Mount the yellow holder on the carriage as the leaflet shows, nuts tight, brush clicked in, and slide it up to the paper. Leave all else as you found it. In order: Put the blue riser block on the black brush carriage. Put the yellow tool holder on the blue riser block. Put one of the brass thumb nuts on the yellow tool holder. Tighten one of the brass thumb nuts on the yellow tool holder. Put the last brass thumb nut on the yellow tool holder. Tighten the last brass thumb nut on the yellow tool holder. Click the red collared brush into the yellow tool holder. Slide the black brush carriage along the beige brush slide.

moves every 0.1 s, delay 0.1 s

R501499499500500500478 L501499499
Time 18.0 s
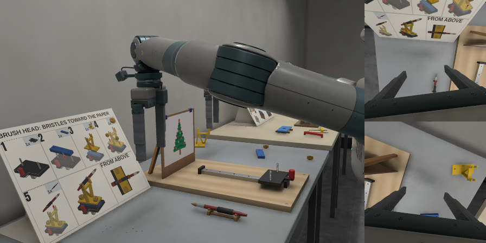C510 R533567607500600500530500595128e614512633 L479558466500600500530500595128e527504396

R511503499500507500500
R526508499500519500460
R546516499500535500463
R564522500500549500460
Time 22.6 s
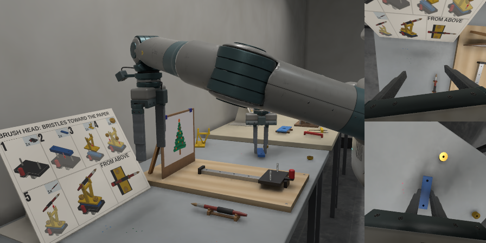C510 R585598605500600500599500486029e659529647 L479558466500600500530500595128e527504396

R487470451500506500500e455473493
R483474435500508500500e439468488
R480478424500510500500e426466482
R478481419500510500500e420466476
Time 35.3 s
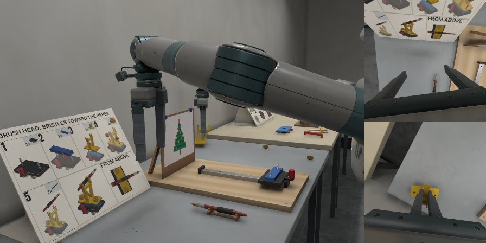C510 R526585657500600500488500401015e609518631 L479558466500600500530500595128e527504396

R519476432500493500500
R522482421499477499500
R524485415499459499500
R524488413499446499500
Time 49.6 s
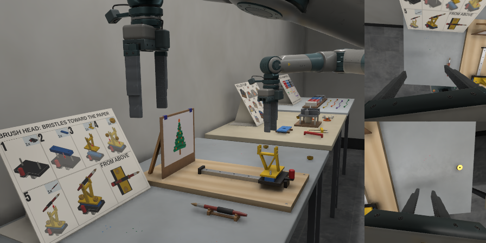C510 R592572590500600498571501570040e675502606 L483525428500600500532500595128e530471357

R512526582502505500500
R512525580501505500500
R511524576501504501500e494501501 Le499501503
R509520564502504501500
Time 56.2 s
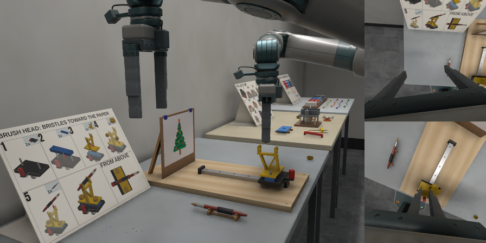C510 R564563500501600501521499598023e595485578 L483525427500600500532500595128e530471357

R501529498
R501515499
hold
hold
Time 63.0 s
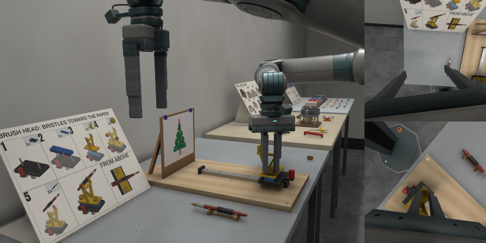C510 R567584496500600500400500493023e591510577 L483525427500600500532500595128e530471357

R501499501504435496500e489492489
R501498500503427495500
R501498500501424495500
R501499500499423495500e495493494
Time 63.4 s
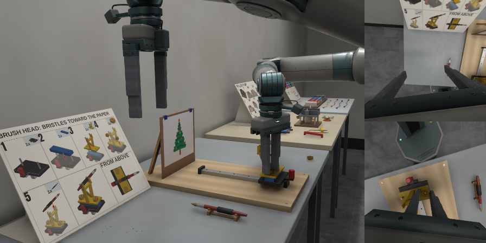C510 R567584496503600505425506434030e589508574 L483525427500600500532500595128e530471357

R501499500498423495500
R501499500498423496500
R501499500497423496500e500495500
R501499500497423496500
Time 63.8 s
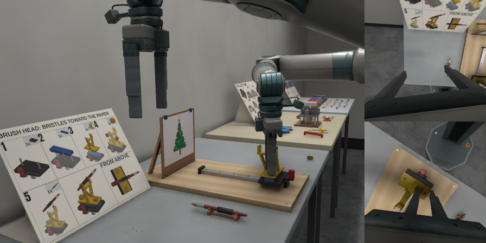C510 R567584496504600506499506400030e587507573 L483525427500600500532500595128e530471357

R501499501497423495500
R501500500497423495500e500495501
R501500500497423495500
R501499500497423495500
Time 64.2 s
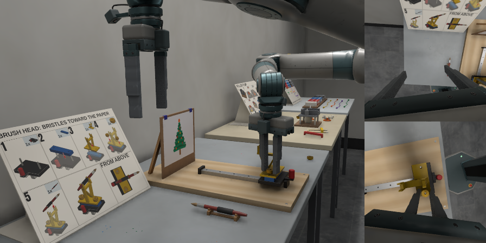C510 R567584496504600506574501432030e587505573 L483525427500600500532500595128e530471357

R502499500498423496500
R501499500498423496500e499496499
R501499500497423496500
R501499500497423495500e499493498
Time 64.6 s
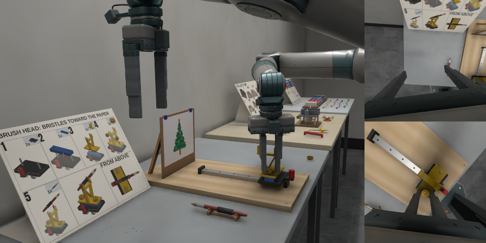C510 R567584496503600506600496509030e587504573 L483525427500600500532500595128e530471357

R501499500497423495500
R501499500498423495500
R501500500498422495500
R501500500498422495500e499497500
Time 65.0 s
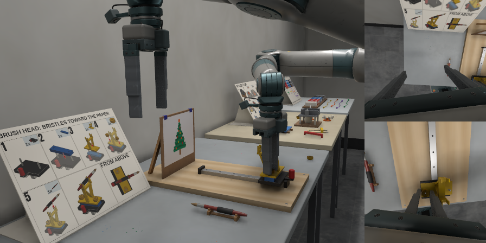C510 R567584496503600506560493580030e587502573 L483525427500600500532500595128e530471357

R501500500497423495500
R501499500497423496500
R501499500496423498500e504496504
R501499500495423499500
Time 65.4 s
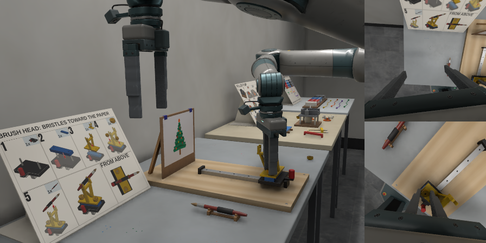C510 R567584496504600506481495598030e587501572 L483525427500600500532500595128e530471357

R501499500494425501500
R501499501494439501500
R501499501496461501500
hold
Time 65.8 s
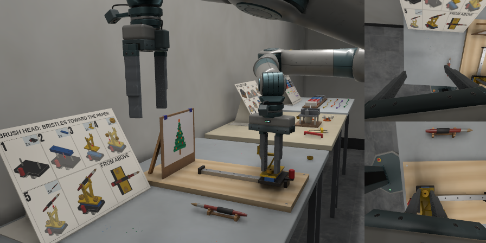C510 R567584496501600501419500559030e589500575 L483525427500600500532500595128e530471357

hold
hold
hold
R501499500500504500470
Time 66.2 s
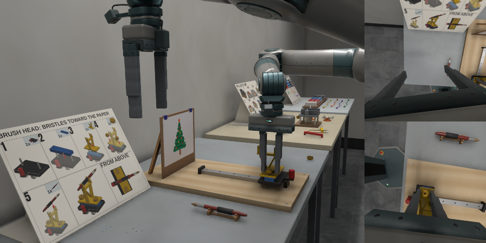C510 R567584496500600500413500550030e590501576 L483525427500600500532500595128e530471357

R501499500500523500500
R501499500500546500500e500502500
R501500500500564500500
R501500500500572500500
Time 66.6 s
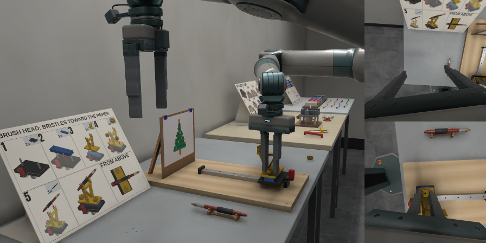C510 R567584496500600500430500572024e590501576 L483525427500600500532500595128e530471357

R501500500500576500500
R501500500500577500500e501507501
R501500500500577500500
R501500500500577500500
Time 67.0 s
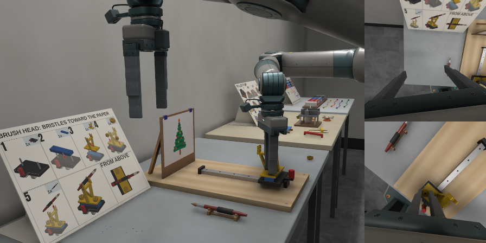C510 R567584496500600500504500600024e591503576 L483525427500600500532500595128e530471357

R501500500500577500500e500505500
R501500500500578500500
R501500500500578500500
R501500500500578500500
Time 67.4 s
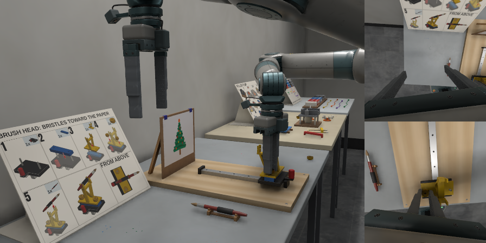C510 R567584496500600500577500564024e591505577 L483525427500600500532500595128e530471357

R501500500500577500500e500508499
R501500500500577500500
R502500500500577500500
R502500500500578500500e501506501
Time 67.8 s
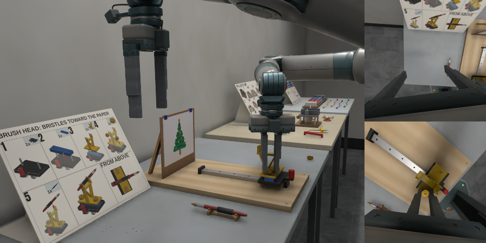C510 R567584496500600500599500486024e591507577 L483525427500600500532500595128e530471357

R502500500500578500500
R502500500500577500500
R502500500500577500500
R502500500500577500500e501508501
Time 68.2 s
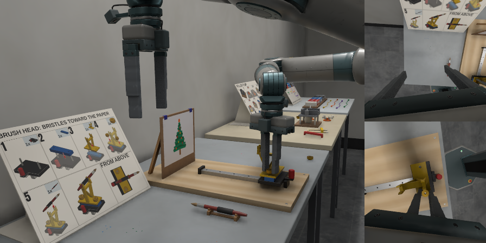C510 R567584496500600500556500417024e591509577 L483525427500600500532500595128e530471357

R502500500500578500500
R502500500500578500500
R502500500500578500500e501507501
R502500500500577500500
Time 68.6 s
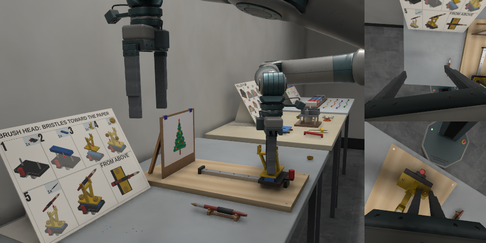C510 R567584496500600500476500403024e591511577 L483525427500600500532500595128e530471357

R502500500500577500500
R502500500500577500500
R502500500500577500500e501509500
R502500500500561500500
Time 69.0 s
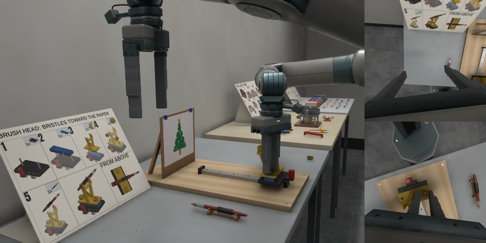C510 R567584496500600500412500452024e592514577 L483525427500600500532500595128e530471357

R501500500500538500500
R501500500500518500500
hold
hold
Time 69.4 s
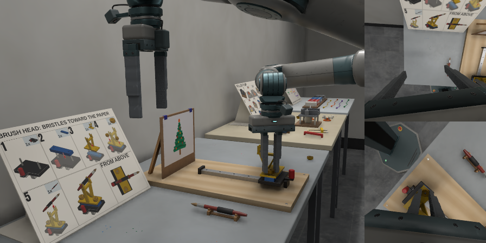C510 R567584496500600500400500493024e592515577 L483525427500600500532500595128e530471357

hold
R501500500502476499510
R501500500503452497507
R501499500504433495500e488489490
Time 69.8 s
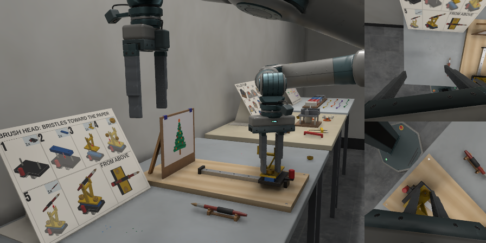C510 R567584496501600501401501483034e592515577 L483525427500600500532500595128e530471357

R501499500503426495500
R501498500501423495500
R502499500499423495500
R501499500498423495500e497491498
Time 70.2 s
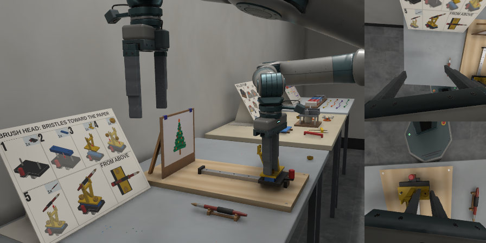C510 R567584496504600506442507419031e588512574 L483525427500600500532500595128e530471357

R501499501498423496500
R501499500497423496500
R501499500497423496500
R501499500497423495500
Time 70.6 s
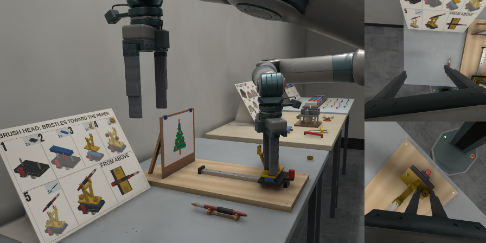C510 R567584496504600506522505403031e588510573 L483525427500600500532500595128e530471357

R501499500497422495500e500494501
R501499500497422495500
R501499500497423496500
R501500500497423496500
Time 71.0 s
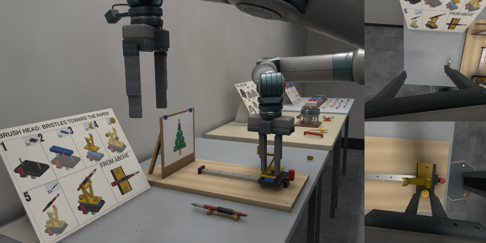C510 R567584496504600506587500451031e587508573 L483525427500600500532500595128e530471357

R501500500497423496500e499493498
R501499500498423495500
R501499500498423495500
R501499500498423495500
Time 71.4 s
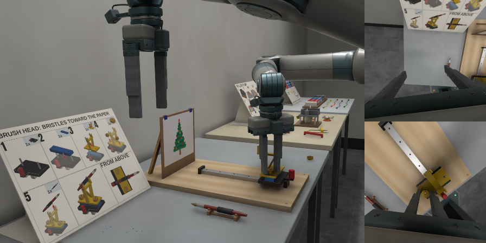C510 R567584496503600506595495531031e587507573 L483525427500600500532500595128e530471357

R501499500497423495500
R501499500497423495500e500495501
R501499500497423495500
R501499500497423496500
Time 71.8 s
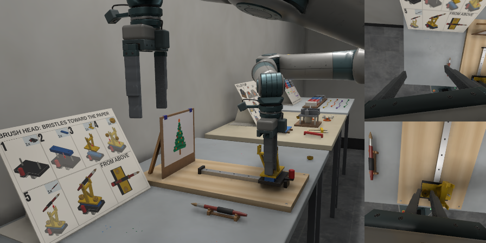C510 R567584496504600506540493591031e587505573 L483525427500600500532500595128e530471357

R501500500497422497500
R501500501496422498500e504498503
R501499501495423499500
R501499500494426501500
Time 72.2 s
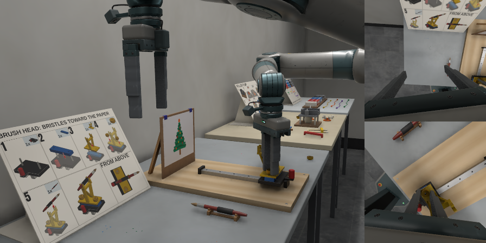C510 R567584496502600505459497591031e588504573 L483525427500600500532500595128e530471357

R501499500495442501500
R501499500497463501500
hold
hold
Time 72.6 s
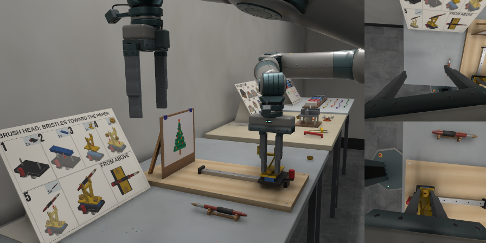C510 R567584496500600500415500552031e590504576 L483525427500600500532500595128e530471357

hold
hold
R501499500500523500469e500500500
R501499500500547500500
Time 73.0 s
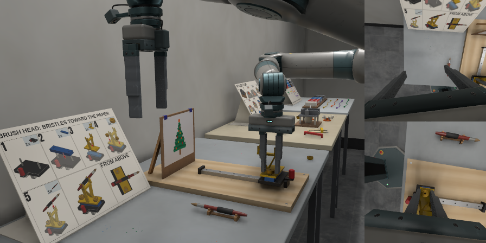C510 R567584496500600500413500549031e590504576 L483525427500600500532500595128e530471357

R501500500500566500500
R501500500500573501500e501507501
R501500500500576501500
R501500500500577501500e501507501
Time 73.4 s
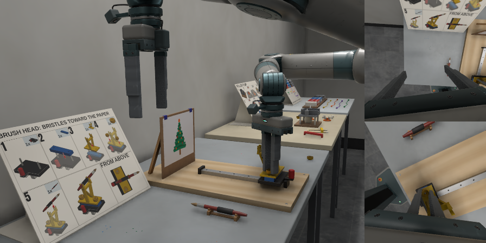C510 R567584496500600500454500589024e591505576 L483525427500600500532500595128e530471357

R501500500500577500500
R501500500500577500500e501507501
R501500500500578500500
R501500500500578500500
